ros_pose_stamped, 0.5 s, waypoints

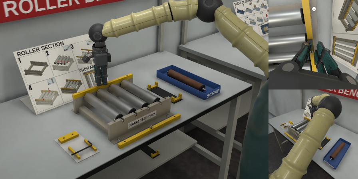R 903 7 116, 0 0 -100, 83 -56 0, 18. Camera -59 959 783, 55 -69 -47, -78 -62 -1
pose: {position: {x: 0.9034, y: 0.0073, z: 0.1165}, orientation: {x: 0.883, y: 0.469, z: 0.001, w: 0.001}}
gripper: {position: 0.0178}

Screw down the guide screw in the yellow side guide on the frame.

pose: {position: {x: 0.8897, y: 0.0078, z: 0.1163}, orientation: {x: 0.497, y: 0.868, z: -0.003, w: 0.000}}
